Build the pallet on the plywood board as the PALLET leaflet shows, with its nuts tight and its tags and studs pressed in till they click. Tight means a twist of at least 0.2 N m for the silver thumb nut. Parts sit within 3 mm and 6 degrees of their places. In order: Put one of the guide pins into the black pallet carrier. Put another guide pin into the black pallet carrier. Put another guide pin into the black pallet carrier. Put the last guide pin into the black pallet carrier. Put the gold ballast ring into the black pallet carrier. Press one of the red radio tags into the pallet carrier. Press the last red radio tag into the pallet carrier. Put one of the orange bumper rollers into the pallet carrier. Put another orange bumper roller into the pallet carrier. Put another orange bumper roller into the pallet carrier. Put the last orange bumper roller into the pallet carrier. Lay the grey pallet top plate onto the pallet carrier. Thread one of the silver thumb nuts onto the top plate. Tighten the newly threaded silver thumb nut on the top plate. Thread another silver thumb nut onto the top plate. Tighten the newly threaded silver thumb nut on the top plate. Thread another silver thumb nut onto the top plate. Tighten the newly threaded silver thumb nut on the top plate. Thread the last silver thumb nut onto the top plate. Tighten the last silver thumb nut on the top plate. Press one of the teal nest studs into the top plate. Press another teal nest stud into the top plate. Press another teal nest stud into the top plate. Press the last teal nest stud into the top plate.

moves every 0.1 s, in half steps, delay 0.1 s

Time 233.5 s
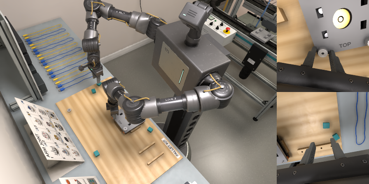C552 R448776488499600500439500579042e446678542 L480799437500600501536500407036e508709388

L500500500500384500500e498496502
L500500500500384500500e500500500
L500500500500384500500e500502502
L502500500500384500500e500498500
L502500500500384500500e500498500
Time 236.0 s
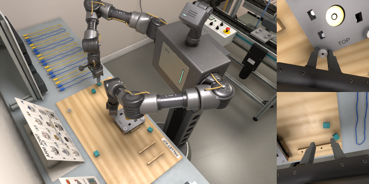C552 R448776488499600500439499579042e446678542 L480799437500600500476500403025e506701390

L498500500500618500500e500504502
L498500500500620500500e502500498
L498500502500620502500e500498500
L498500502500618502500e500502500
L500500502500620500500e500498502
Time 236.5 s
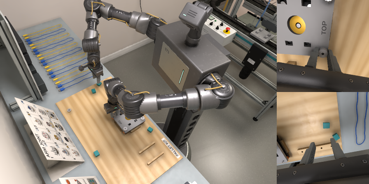C552 R448776488499600500439500579042e446678542 L480799437500600500408500461025e506701390

L500500502500620500500e502498498
L500500502500618500500
L500500502500620500500
L500500502500614500500
L500500502500574500500
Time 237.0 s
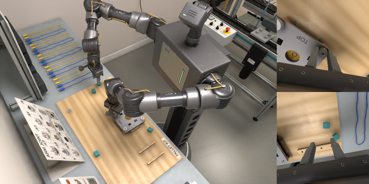C552 R448776488499600500439499579042e446678541 L480799437500600500427500568025e506696393

L502500502500530500500
hold
hold
hold
L502500502500492500514
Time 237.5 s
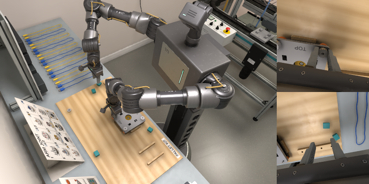C552 R448776488499600500439500579042e446678542 L480799437500600500444500583025e505695393

L500500500500480500511
L500500500502444500500
L500500498500408500500
L500500498500388500500
L502500500500384500500
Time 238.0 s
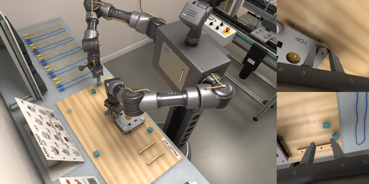C552 R448776488499600500439500579042e446678542 L480799437500600500409500541036e506700391

L502500500500382500500
L500500500500384500500
L500500500500384500500
L500500500500384500500e505524495
L500500500500386500500e504514497
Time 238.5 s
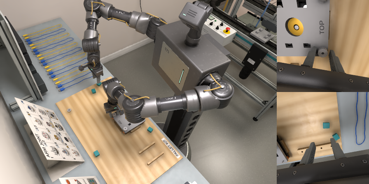C552 R448776488499600500439500579042e446678542 L480799437500600500418500442036e508708388

L500500500500384500500e500502500
L500500500500384500500e500500500
L502500500498384500500e500500502
L500498500500384500500e498496502
L500498500500384500500
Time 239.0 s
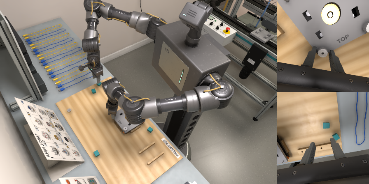C552 R448776488499600500439500579042e446678542 L480799437500600500506500400036e508708388

L500498500500384500500e500498500
L502500500500384500500e500500500
L502500500500384500500e498496502
L500500500500384500500e500500500
L500500500500384500500e499500504
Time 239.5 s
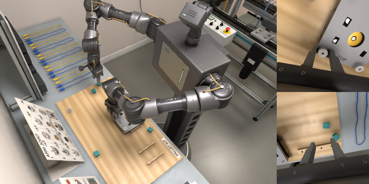C552 R448776488499600500439500579042e446678542 L480799437500600500588500453036e508708388

L500500500500382500500e500496500
L502500500500382500500e502500498
L500500500500384500500e500502502
L500500500502384500500e500500498
L500500500502390500464e500500498
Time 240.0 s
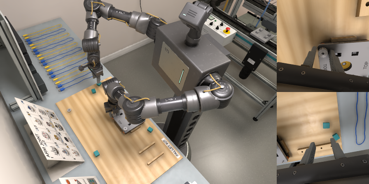C552 R448776488499600500439500579042e446678542 L480799437500600500591500542036e508708388

L502500498500422500500
hold
L500500500500530500500
L500500500500582500500
L500500500500608500500
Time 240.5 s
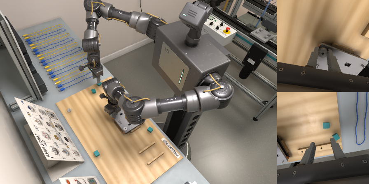C552 R448776488499600500439500579042e446678542 L480799437500600500581500558024e508707388

L500500500500614500500
L500500500500614500500e492464511
L500500500500614500500e495476507
L500500500498614500500e497488508
L500500498498612500500e500496502
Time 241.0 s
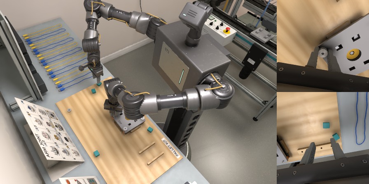C552 R448776488499600500439500579042e446678542 L480799437500600500593500463024e506701390

L500500500500612500500e499498504
L500500500500612500500e502500498
L500500500500614500500e502502498
L500500500500614500500e502502498
L500500500500614500500e500496500
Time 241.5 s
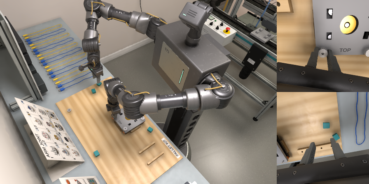C552 R448776488499600500439500579042e446678542 L480799437500600500520500402024e506701390

L500500500500614500500e500498500
L498500500500614500500e502502498
L498500500500612500500e500500502
L500500500500612500500e502500498
L500500500500610500500e502502498
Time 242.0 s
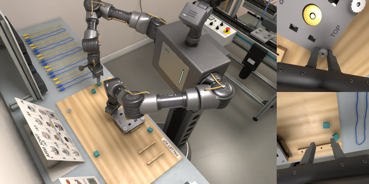C552 R448776488499600500439500579042e446678542 L480799437500600500436500423024e506701390

L500500500500592500500e500504500
L500500500500570500500
L500500500500558500500e500496500
L500500500500556500500e502502498
L500500498500556500500
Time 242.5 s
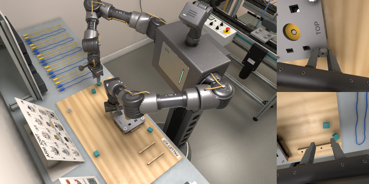C552 R448776488499600500439500579042e446678542 L480799437500600500401500485025e506701390

L500500498500556500500
L500500498500556500500e501502496
L500500500500554500500
L500500500500554500500
L500500500500556500500
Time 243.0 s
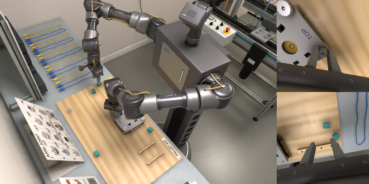C552 R448776488499600500439500579042e446678542 L480799437500600500405500532025e506700391

L500500500500556500500
L500500500500552500500
L500500500500534500500
hold
L500500500502504500500
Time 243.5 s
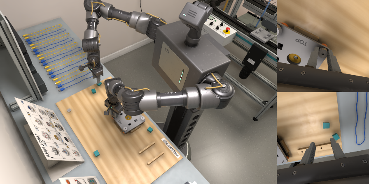C552 R448776488499600500439500579042e446678542 L480799437500600500421500562024e506697392

hold
L500500500500500500500
L500500500500512500500
L500500500500532500500
L500500502500538500500
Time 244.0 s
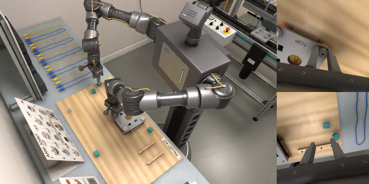C552 R448776488499600500439500579042e446678542 L480799437500600500428500569024e506697392

hold
L500498500500510500500
hold
hold
L500498500500502502515
L500498500500502502511
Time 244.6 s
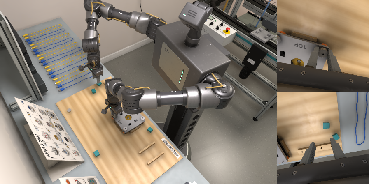C552 R448776488499600500439500579042e446678542 L480799437500600500435500576024e505696393

hold
L500498500500502500500
R500500498 L502498498
R490504489500494500500 L502482498500500500500
R476508477500488500500 L505462491500496500500
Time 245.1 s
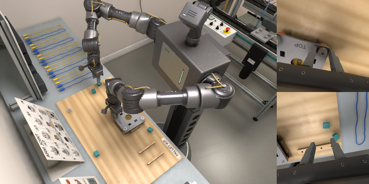C552 R448776488499600500439500579042e446678541 L480799437500600500436500576035e505695393

R460516461500478500500 L519450467500486500500e501470451
R446520447500470500500 L535450436500476500500
R437524438500464500500 L546462414500468500500
R434524435500464500500 L553476405500462500500
R432524437500464500500 L557484403500460498500
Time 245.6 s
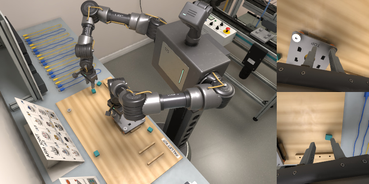C552 R435781476500600500422500562042e442681526 L487788424499600500423499563035e508688372

R433524439500464500500e490510419 L557484405500460498500
R433526439500464502500e494512414 L555484405500462498500
R434526437500464502500e495514412 L555484403500462500500
R434524437500464500500 L556484401500460500500
R434524437498464500500 L557484403500460500500
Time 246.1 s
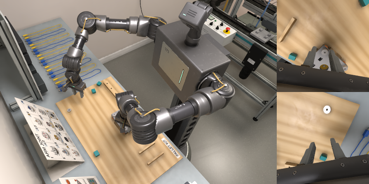C552 R418788461501600500406500535042e441685504 L501784399499600500406499533035e520685346

R437536442498466502500e511550411 L557484403500462498500
R446546451500470502500e519562410 L557484405500462498500
R468548472500482502500e518558441 L555484405500462498500
R486542488e510548468 L557484405500460500500
R498526500 L555484405500460500500
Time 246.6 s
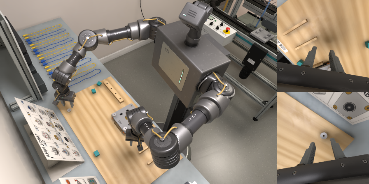C552 R406798449501600500401500512042e445698486 L516780375500600500400500499035e541681324

L552484412500464500500
L542488429500472498500
R500500500500500500500 L531492449500480498500
L514496474500488498500
hold
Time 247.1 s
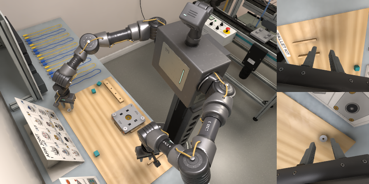C552 R406800449500600500401500512042e445699486 L526776356500600500404500473035e559679313

hold
R498500502 L500500502
hold
L502500500
R502506500
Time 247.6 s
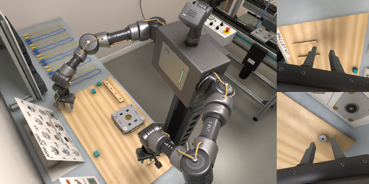C552 R406800449500600500401500512042e445699486 L526776356500600500404500472035e559679313

R500516502
R498528502
R498536502
R500538500
R502532498
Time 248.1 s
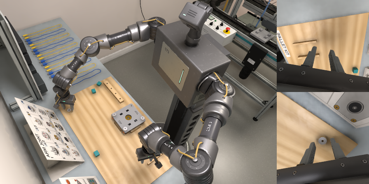C552 R406806449500600500401500512042e447705483 L526776356500600500404500473035e559679313

R502522500
hold
hold
R500500500
R500500500500500500460
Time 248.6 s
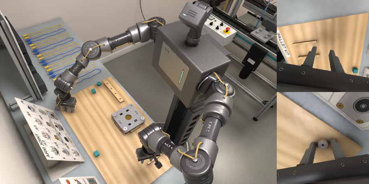C552 R406810449500600500401500512042e448707482 L526776356500600500404500473035e559679313

R500500500500500500460
R500500500500500500460
hold
hold
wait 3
R500480500
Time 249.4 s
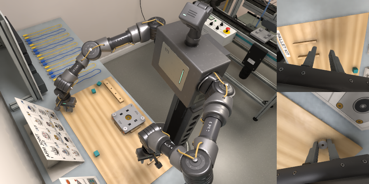C552 R406810449500600500401500512025e448707482 L526776356500600500404500473035e559679313

R500458500500496500500
R500430500500484500500
R508418503500472500500
R525424502500464500500
R547446505500462498500
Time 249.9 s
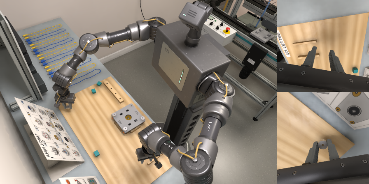C552 R406796449499600500400499498025e443693489 L526776356500600500404500473035e559679313

R572474506500460498500
R588490507500460500500
R596498506500460500500
R600500508500462498500
R600500508502462498500
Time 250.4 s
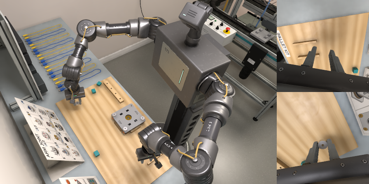C552 R426791451499600500407499464025e441685500 L526776356500600500404500473035e559679313

R600500508502460498500
R598500506500460500500
R598502506500460500500
R598500508500460498500
R598500508502462498500
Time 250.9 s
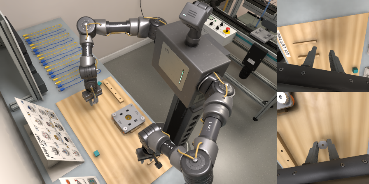C552 R452791452499600500425499434025e441684500 L526776356500600500404500473035e559679313

R598500508500462500500
R598502506500462500500e506506457
R598500506500460498500e507504450
R598500506502460498500
R596500508502460500500
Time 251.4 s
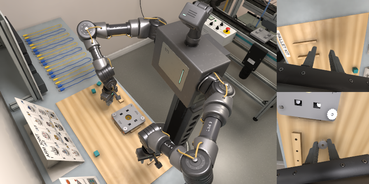C552 R476791454500600500452499412025e443686489 L526776356500600500404500473035e559679313

R596500508500462500500
R598500508500462500500
R596502506500462500500
R578512505500468500500
R557524504502478498500
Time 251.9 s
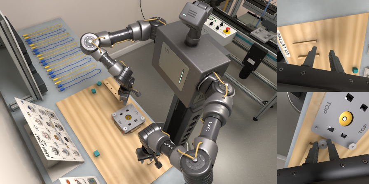C552 R500791456499600499484499401025e451692469 L526776356500600500404500473035e559679313

R531522504502488498500e520526471
R508514503500496500500
R500506500
hold
R500500500
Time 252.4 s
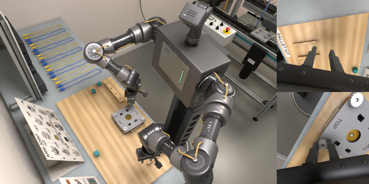C552 R506795457500600500491500400025e453696465 L526776356500600500404500473035e559679313

hold
hold
hold
R500502500
R502504500
R502508500
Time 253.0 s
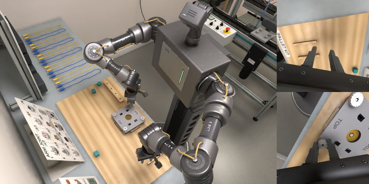C552 R506796457500600500491500400025e453697465 L526776356500600500404500473035e559679313

R500512500
R500512500
R500512500
hold
hold
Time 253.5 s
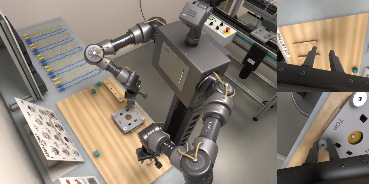C552 R506798457500600500491500400025e453699466 L526776356500600500404500473035e559679313

R500500500
hold
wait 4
R500500500500544500500
R500500500500590500500
R500500500500612500500
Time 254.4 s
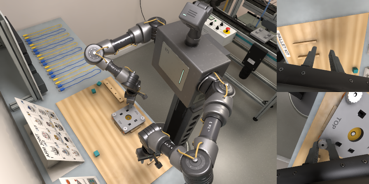C552 R506798457500600500463500407025e453699466 L527776356500600500404500473035e559679313

R500500500500614500500e500496498
R500500500500612500500
R500500500500614500500
R500500500500614500500
R500500500500614500500e502498498
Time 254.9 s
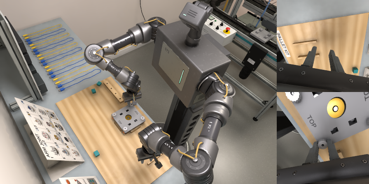C552 R506798457500600500404500471025e453699466 L527776356500600500404500473035e559679313

R500500500500616500500
R500500500500614500500
R500500500500614500500e500496498
R498500500500614500500
R498500500500614500500
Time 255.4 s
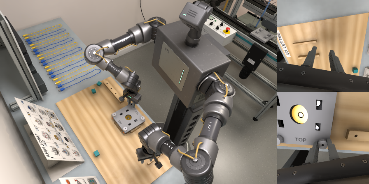C552 R506798457500600500432500573025e453699466 L527776356500600500404500473035e559679313

R498500500500614500500
R500500500500614500500
R500500500500614500500e501496496
R500500500500614500500
R500500500500614500500
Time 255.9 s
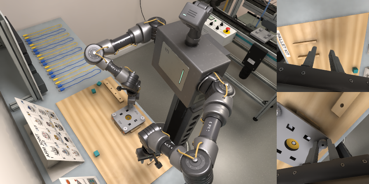C552 R506798457500600500524500597025e453699466 L527776356500600500404500473035e559679313

R500500500500614500500
R500500500500614500500e502498498
R500500502500614500500
R500500502500616500500
R500500502500616500500
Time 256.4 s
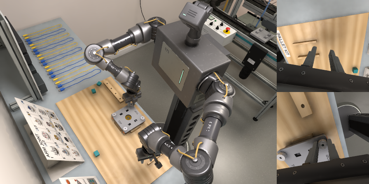C552 R506798456500600500595500531025e453699466 L527776356500600500404500473035e559679313

R500500502500606500500e501496496
R500500502500570500500
R502500502500530500500
hold
hold
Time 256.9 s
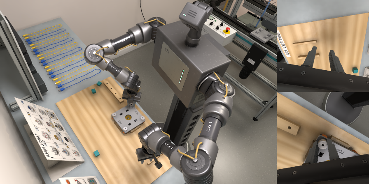C552 R506798456500600500598500480025e453699466 L526776356500600500404500473035e559679313

R500500502500492500515
R500500502500480500511
R500500502500444500500
R500500500500410500500
R500500500500392500500
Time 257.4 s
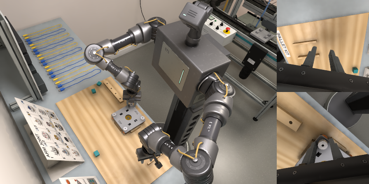C552 R506798457500600500599500516036e453699466 L527776356500600500404500473035e559679313

R500500500500386500500e502498498
R500500500500386500500
R500498500500386500500
R500500500500388500500
R500500500500388500500e503498495
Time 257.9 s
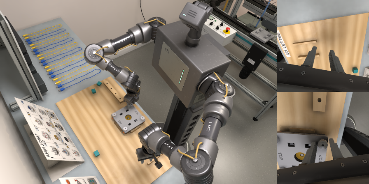C552 R506798457500600500541500591036e453699467 L527776356500600500404500473035e559679313

R500500500500386500500
R500500500500386500500
R500500500498386500500
R500500500498386500500e502496498
R500500502500386500500
